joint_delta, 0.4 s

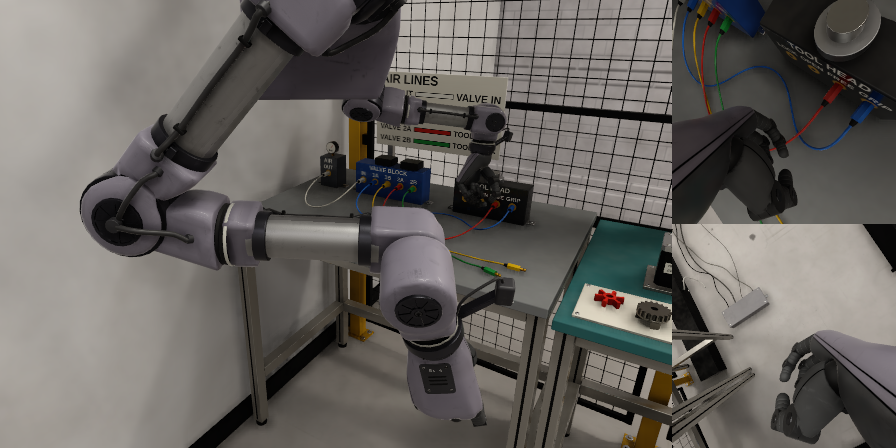R joints -50 -3 138 15 -73 93, 183 -188 122, 28 79 -55, 11 -60 -80, 5, tips 15 32 109, 22 61 109, 5 43 74, -11 40 66, -27 37 60. L joints -8 47 91 53 -87 135, 359 519 90, 37 -51 -78, 61 -51 61, 6, tips 16 -32 108, 22 -61 110, 5 -44 74, -11 -40 66, -27 -37 60. Torso joints 608. Base. Camera 56 -710 559, -7 92 -39, 100 7 -2

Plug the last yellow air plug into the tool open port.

R500501500501500500499t501500500i500500500m500500499r500501500l500500500 L538392535304385380500t500500500i500500500m500500500r500500500l500500500
